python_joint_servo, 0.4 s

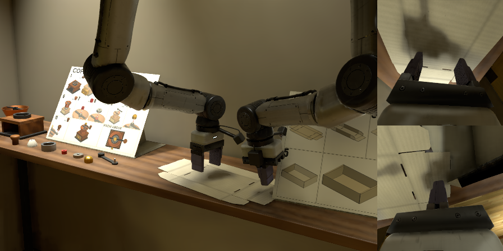R joints -33 -7 -21 103 -31 -80 70, 143 -103 50, -2 -23 -97, -74 -65 17, 0. L joints 20 14 -73 84 23 -77 -76, 307 19 40, 0 0 -100, -60 80 0, 70. Torso joints 602. Base. Camera -807 314 440, 95 -20 -24, -20 -98 2
right.servo_j([-0.580, -0.129, -0.373, 1.799, -0.535, -1.396, 1.224])
right.gripper.move(0.000)
left.servo_j([0.345, 0.252, -1.282, 1.462, 0.410, -1.344, -1.330])
left.gripper.move(0.070)
torso.move(0.602)
base.move(0.000, 0.000, 0.000)

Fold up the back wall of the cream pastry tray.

right.servo_j([-0.554, -0.123, -0.371, 1.768, -0.524, -1.411, 1.288])
left.servo_j([0.342, 0.248, -1.283, 1.449, 0.407, -1.332, -1.330])
